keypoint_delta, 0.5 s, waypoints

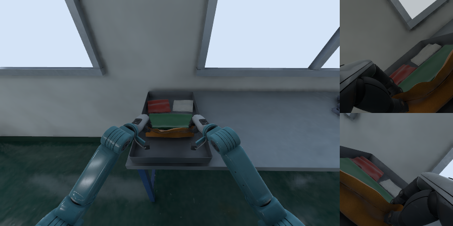R 109 424 384, -17 90 40, -12 -42 90, 0, tips 17 38 125, 22 52 126, 5 48 126. L -104 424 386, 17 90 39, -13 42 -90, 0, tips 15 -36 126, 22 -50 126, 5 -51 126. Base. Head 0 40. Camera 501, 0 64 77, 100 0 0

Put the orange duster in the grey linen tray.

R496531463506502496506503497t501533484i497480490m500490494 L501533463495501496495503496t503464484i496520490m500511493 B500500500
